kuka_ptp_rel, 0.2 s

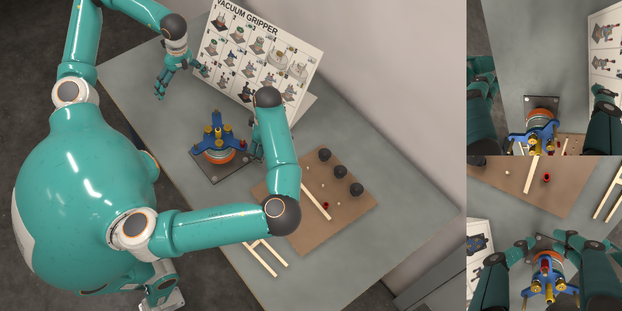R joints 123 61 -81 102 -71 90 37, 477 -116 153, 0 0 -100, -85 -52 0, 27, tips 0 -23 146, 12 21 146, -12 21 146. L joints 124 85 -79 125 -66 91 73, 385 217 163, -1 0 -100, 100 9 -1, 126, tips 0 84 140, 12 -83 141, -12 -83 141. Torso joints 420. Base. Camera 63 -672 1284, 25 44 -86, 87 -50 0

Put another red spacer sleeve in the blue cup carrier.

R: PTP_REL {A1 -2.75, A2 2.94, A3 -0.97, A4 -1.14, A5 -1.81, A6 -1.15, A7 -10.53}
R: GRIP(27.1)
L: PTP_REL {A1 0.02, A2 -0.12, A3 -0.01, A4 -0.11, A5 -0.01, A6 0.03, A7 0.02}
